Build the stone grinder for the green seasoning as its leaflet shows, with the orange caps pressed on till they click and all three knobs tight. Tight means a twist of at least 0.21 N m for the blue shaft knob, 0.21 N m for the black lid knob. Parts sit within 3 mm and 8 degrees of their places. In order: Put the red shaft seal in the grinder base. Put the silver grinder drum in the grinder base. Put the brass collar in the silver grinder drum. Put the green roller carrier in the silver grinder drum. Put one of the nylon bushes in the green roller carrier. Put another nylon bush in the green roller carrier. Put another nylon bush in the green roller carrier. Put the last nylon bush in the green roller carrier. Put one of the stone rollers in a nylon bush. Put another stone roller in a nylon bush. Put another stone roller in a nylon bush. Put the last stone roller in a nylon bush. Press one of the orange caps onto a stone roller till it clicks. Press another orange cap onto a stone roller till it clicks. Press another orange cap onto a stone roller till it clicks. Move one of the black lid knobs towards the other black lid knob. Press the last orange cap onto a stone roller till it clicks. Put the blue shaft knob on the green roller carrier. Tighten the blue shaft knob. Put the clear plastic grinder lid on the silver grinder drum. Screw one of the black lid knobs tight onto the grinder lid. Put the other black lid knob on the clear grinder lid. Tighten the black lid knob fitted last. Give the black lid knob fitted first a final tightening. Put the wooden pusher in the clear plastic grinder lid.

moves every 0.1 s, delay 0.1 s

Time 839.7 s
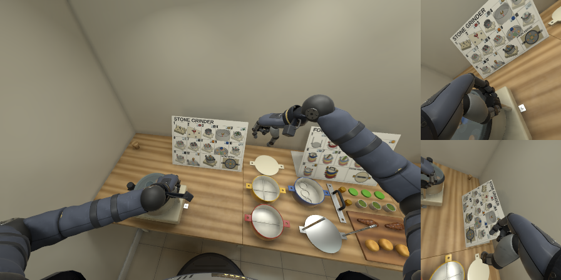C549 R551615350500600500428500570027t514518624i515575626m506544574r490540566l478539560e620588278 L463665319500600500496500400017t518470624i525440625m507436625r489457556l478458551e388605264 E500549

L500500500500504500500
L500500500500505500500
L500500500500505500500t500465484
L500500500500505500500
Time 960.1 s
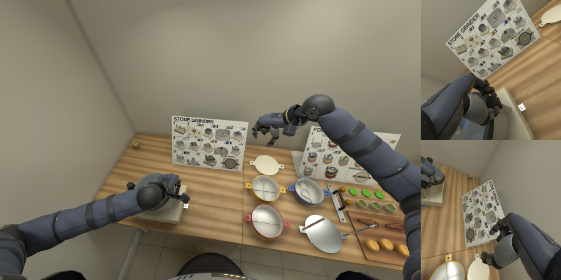C549 R551614350500600500428500570027t514518624i515575626m506544574r490540566l478539560e620588278 L463665319500600499487499401018t516471624i524439625m505437625r490458556l478459551e387606261 E500549

L499500500500505500500
L499500500500505499500
L499500500500505500500t498476491i498512495m501512495r500499499
L499500500500505500500t498475491
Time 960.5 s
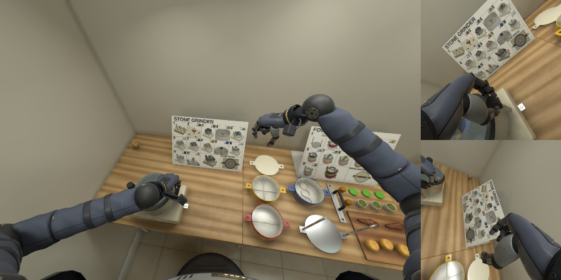C549 R551614350500600500428500570027t514518624i515575626m506544574r490540566l478539560e620588278 L463665319500600499479499402018t517471624i524439625m505437625r490458556l478459551e385604261 E500549

L499500500500505500500t498472489i497514495m500514494
L500500500500504500500t498469487i497516494m500515493
L500500500500504500500t497469487
L499500500500505500500
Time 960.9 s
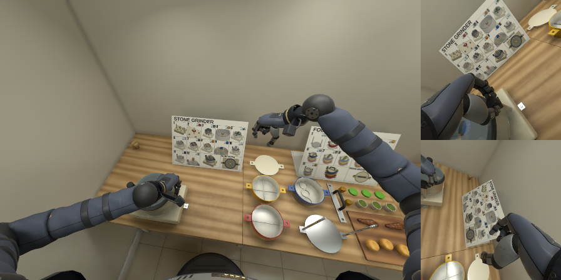C549 R551614350500600500428500570027t514518624i515575626m506544574r490540566l478539560e619588278 L462665320500600499474499404018t518471624i523438625m506437625r490457556l478459551e384602261 E500549

L500500500500505500500t496469487m499515494
L500500500500504500500
L500500500500503500500
Lt494469487
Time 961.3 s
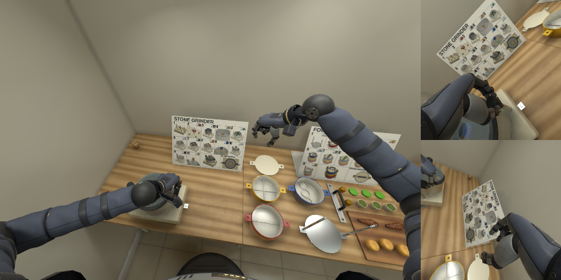C549 R551614350500600500428500570027t514518624i515575626m506544574r490540566l478539560e620588278 L462665320500600499468499405018t519471624i523438625m506438625r490457556l478459551e383601262 E500549

L499500500500502499500
L499500500500503499500
hold
L500500500500502500500t492469487
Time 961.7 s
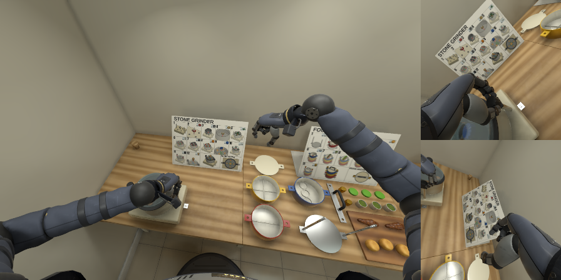C549 R551614350500600500428500570027t514518624i515575626m506544574r490540566l478539560e619588278 L462665320501600499466500406018t519471624i523438625m506438625r490457556l478459551e382600262 E500549

hold
L500500500500503500500
hold
L499500501499502500500
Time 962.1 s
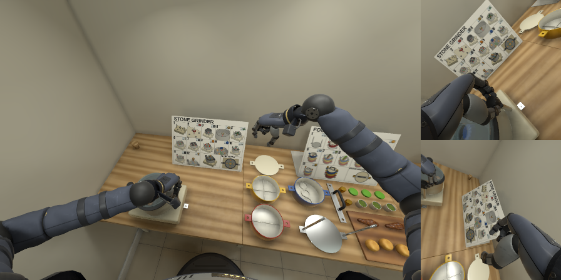C549 R551614350500600500428500570027t514518624i515575626m506544574r490540566l478539560e620588278 L462665320500600500464500407018t519471624i523438625m506438625r490457556l478459551e382600262 E500549

L499500501499502500500t491469487
L499500500500503500500
hold
L499500500500502500500
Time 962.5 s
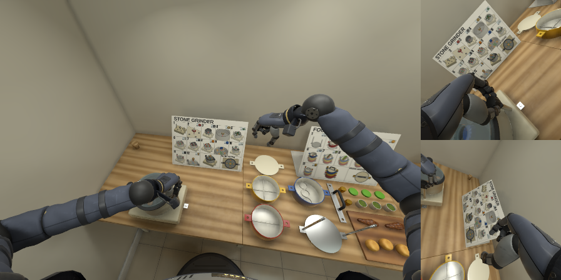C549 R551614350500600500428500570027t514518624i515575626m506544574r490540566l478539560e619588278 L462665320500600499462499408018t518471624i523438625m506437625r490457556l478459551e382600262 E500549

L499500501500502500500t490469486
L499500501500503500500
hold
L499500501500503500500
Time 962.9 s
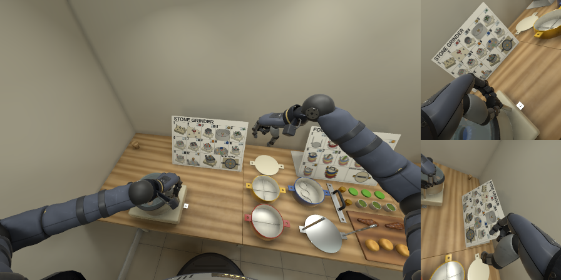C549 R551614350500600500428500570027t514518624i515575626m506544574r490540566l478539560e619588278 L462665320500600499459499409018t517471624i523438625m506437625r490457556l478459551e382599262 E500549

L499500501500505500500
hold
hold
L498500501500503500500t491467485m500516493
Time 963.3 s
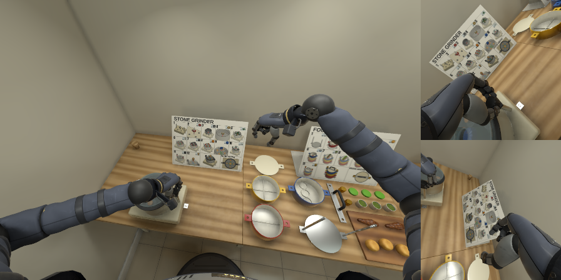C549 R551614350500600500428500570027t514518624i515575626m506544574r490540566l478539560e619588278 L462665320500600499456499410018t516471624i523439625m506437625r490457556l478459551e381598263 E500549

L498500501500505500500t491466484m500516492
L498500501500505500500i498516493
L498500502500505500500
L498500502500506501500i498516494
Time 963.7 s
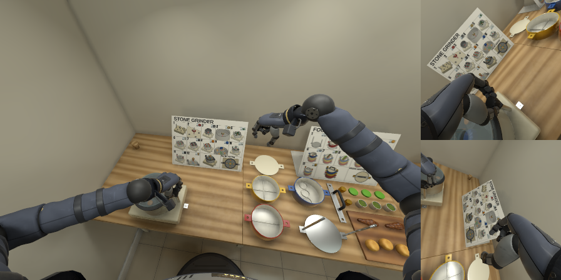C549 R551614350500600500428500570027t514518624i515575626m506544574r490540566l478539560e619588278 L462665320501600499451500413018t515471624i524439625m508436625r490457556l478459551e380597263 E500549

L498500502500506500500
L497500502500505500500
L497500502500505500500
L497500503500506500500
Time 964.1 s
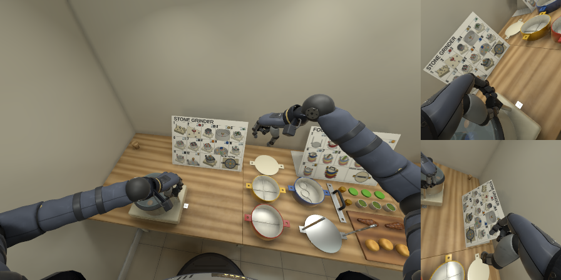C549 R551614350500600500428500570027t514518624i515575626m506544574r490540566l478539560e619588278 L462665320500600499445499416018t514471624i525440625m508436625r490457556l478459551e380596264 E500549

L497500503500506500500
L497500503500505501500t494466485i496514495
L497500503500505501500
hold
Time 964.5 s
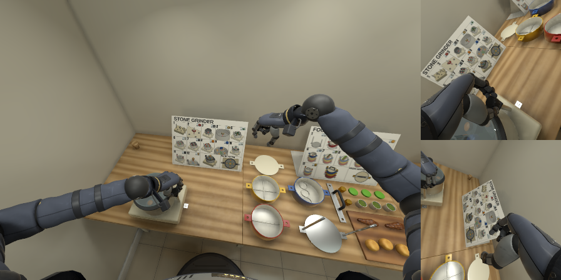C549 R551614350500600500428500570027t514518624i515576626m506544574r490540566l478539560e619588278 L462665320500600499439499421018t514471624i524440625m508436625r490457556l478459551e379594265 E500549

hold
L497500503501501500500
Lt506466485i497516493m497518491
Lt513467485l500499500
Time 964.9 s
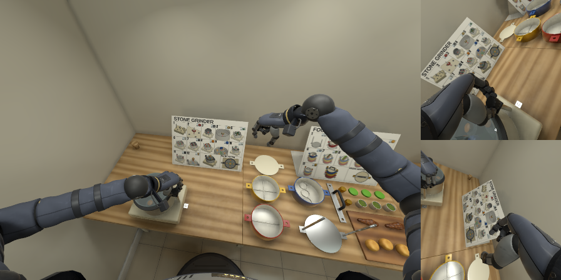C549 R551614350500600500428500570027t514518624i515576626m506544574r490540566l478539560e619588278 L462665320500600499438500421016t507470623i524439625m508437625r490457555l478459551e379594265 E500549

hold
Li497517493m500518492
hold
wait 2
Lt511466485l501500500
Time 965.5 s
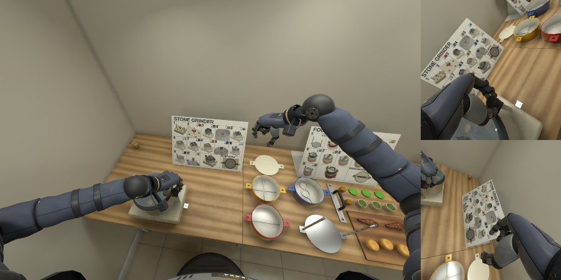C549 R551614350500600500428500570027t514518624i515575626m506544574r490540566l478540560e619588278 L462665320500600499437500422017t511470623i525439625m507437625r490457555l478458551e379593265 E500549

hold
Lt510470488i497515494m499515493
Lt504487497i498506498m499506498
Lt499500500i500499500m500499500l499500500
Lt500502500i500498500m500498500
Lt500502500i500497500m500497500
Lt500503500i500497500m500496500
Lt502509500i500490500m500491500r500502504l501500501
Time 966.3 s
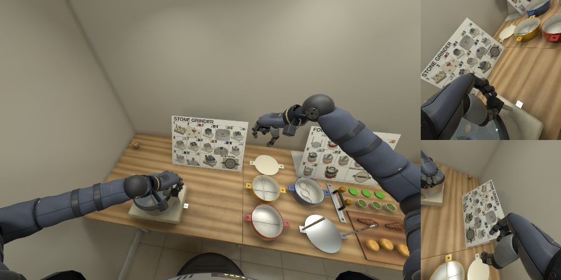C549 R551614350500600500428500570027t514518624i515575626m506544574r490540566l479540560e619588278 L462665320500600499438500422023t511473624i525436625m507435625r490457555l477458551e379593265 E500549

Lt503508500i499490500r500501503l501501503
Lt503505500i499493500r500502507l501503506
Li499498500r500501504l500502503
Lt501500501l501502503
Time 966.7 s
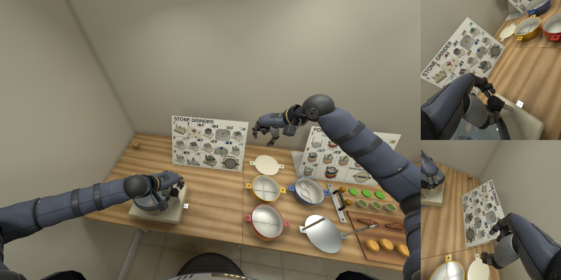C549 R551614350500600500428500570027t514518624i515575626m506544574r490540566l479540560e620588278 L462665320500600499438500422040t513481624i524426625m507426625r490459559l478459554e379593265 E500549

Lt501500501r500500504l501501503
Lr500500502l501500502
L500500500500494500500r500500502l500500502
L500500499500486500500r500500502e504508497
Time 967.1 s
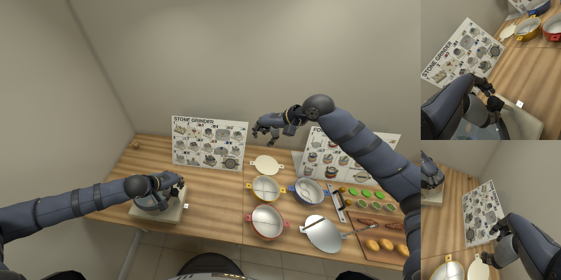C549 R551614350500600500428500570027t514518624i515575626m506544574r490540566l479540560e620588278 L462665320500600499438500422040t514481625i524426625m507426625r490459564l479461558e379593265 E500549

L501500499500482500500
L501499500500482500500
L501500499500482500500
L501500499500482500500
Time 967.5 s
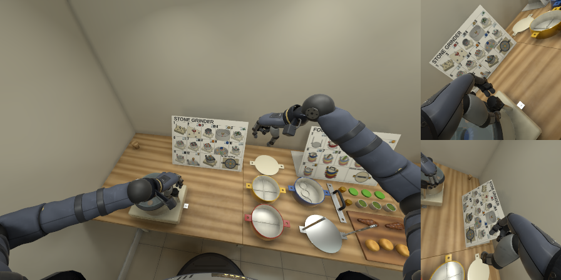C549 R551614350500600500428500570027t514518624i515575626m506544574r490540566l479540560e620588278 L462665320500600499458499409040t515481625i524426625m507426625r490459566l479461559e381598263 E500549

L500500499500481500500
L500500499500481501500
L501500500500482501500
L501501500500483500500
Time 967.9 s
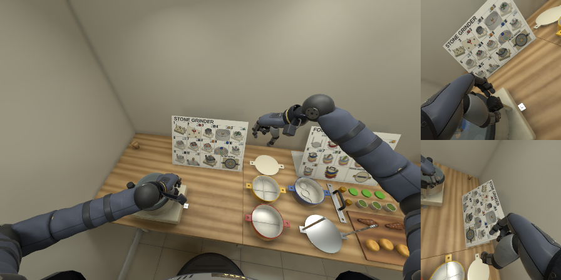C549 R551614350500600500428500570027t514518624i515575626m506544574r490540566l479540560e620588278 L462665320501600499485499401040t515481625i524426625m507426625r490459566l479461559e386605261 E500549

L500500500500488500500
hold
hold
hold
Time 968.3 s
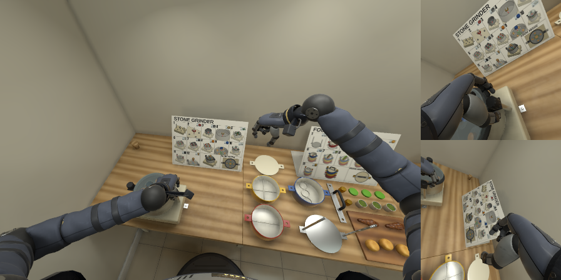C549 R551614350500600500428500570027t514518624i515575626m506544574r490540566l479540560e619588278 L462665319501600499503499400040t515481625i524426625m507426625r490459566l479461559e389609260 E500549

Lt500494500i500505500m500505500
L501500500
Lt500494500i500505500m500505500
Lt500495500i500505500m500505500
